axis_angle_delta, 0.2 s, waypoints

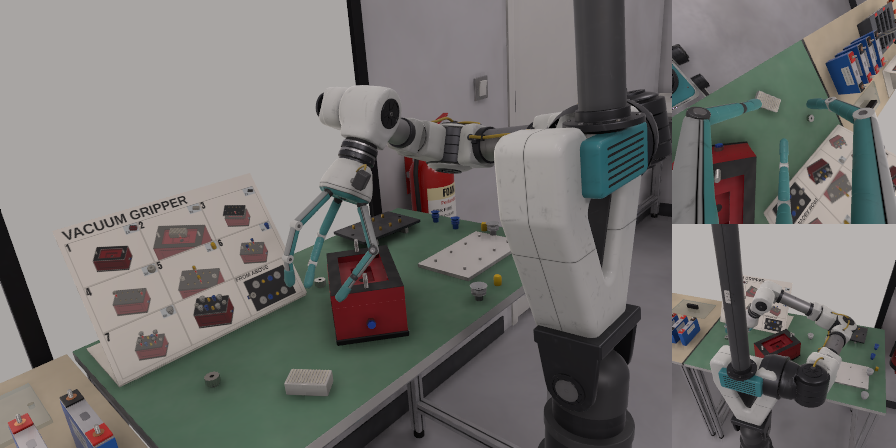R 335 218 165, 2 55 -83, 87 40 29, 78, tips 0 -45 199, 39 23 199, -39 23 199. Base. Camera -274 650 517, 74 -59 -33, -66 -74 -13

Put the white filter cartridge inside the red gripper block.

position: -0.6 1.8 -3.8; rotation: -0.94 -0.30 0.18 8.1; gripper: 7.8; index: 0.0 0.0 0.0; middle: 0.0 0.1 0.0
base: 0.0 0.0 0.0
